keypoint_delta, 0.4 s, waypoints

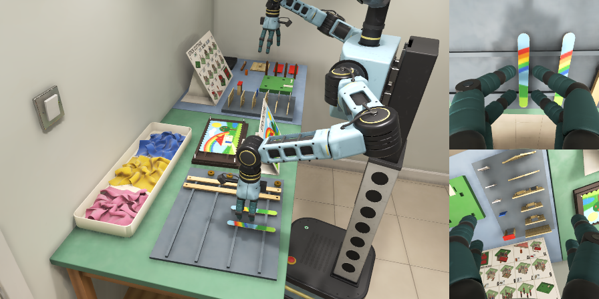R 217 477 1572, 0 100 0, -48 0 -88, 112, tips 19 -66 131, 19 66 131, -19 66 131, -19 -66 131. L 84 725 748, 0 100 0, 21 0 98, 19, tips 19 17 131, 19 -17 131, -19 -18 131, -19 17 131. Base. Camera 798, 1 56 83, 100 -2 0

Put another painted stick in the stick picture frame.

R500500500500500500500500500 L507545499501501499501501499t500500500i500500500m500500500r500500500 B500500500
